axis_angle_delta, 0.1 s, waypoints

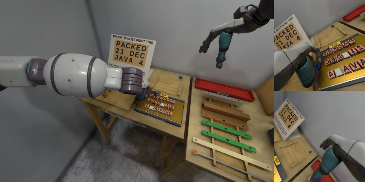R 684 -369 254, 0 0 -100, 100 0 0, 119, tips 21 -14 152, 30 130 154, 6 130 154. L 629 -53 29, 0 0 -100, -95 30 0, 2, tips 11 -40 133, 39 -71 135, 8 -55 90. Base. Head -3 46. Camera 242 -4 494, 70 -3 -72, -5 -100 0

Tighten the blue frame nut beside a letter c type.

right position: 0.0 0.0 -0.1; rotation: -0.05 -0.97 -0.25 0.2; thumb: 0.0 0.0 0.0; index: 0.0 0.0 0.0; middle: 0.0 0.0 0.0
left position: 0.2 0.1 0.0; rotation: 0.24 0.27 -0.93 0.9; gripper: 1.0; thumb: 0.3 0.5 -0.1; index: -0.3 -0.7 0.0; middle: 0.0 0.0 -0.1
base: 0.0 0.0 0.0
head: -0.2 -0.1
